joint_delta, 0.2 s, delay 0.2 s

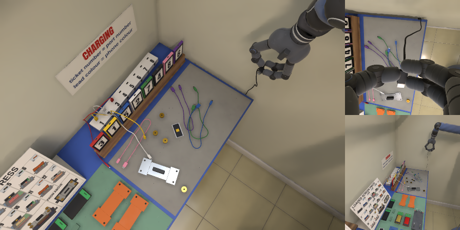R joints 48 147 -56 93 -84 33 -84, 46 -960 1238, 12 -12 -99, -70 69 -17, 3, tips 0 -14 159, 15 7 158, -15 16 162. Torso joints 596. Base. Camera 427 -610 1880, -8 -35 -94, -98 19 1

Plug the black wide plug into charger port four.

R499499501500500500501497t500505497i500501500m500492495 B500500500
